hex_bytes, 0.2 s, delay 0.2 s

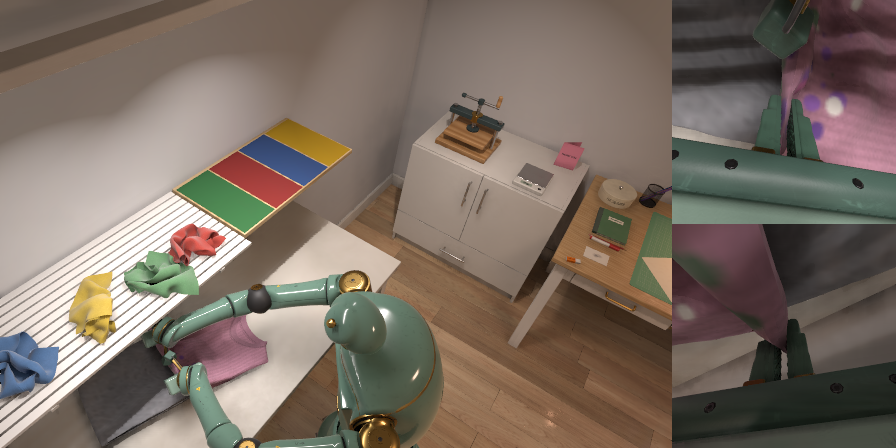R -498 1428 864, -46 78 42, -78 -14 -61, 8. L -381 1428 717, -41 81 43, 79 7 61, 8. Base. Camera 2302, 5 70 71, 100 -8 0

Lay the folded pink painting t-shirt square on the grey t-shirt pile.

800800800800800800F0C800800800800800800F138C187C800
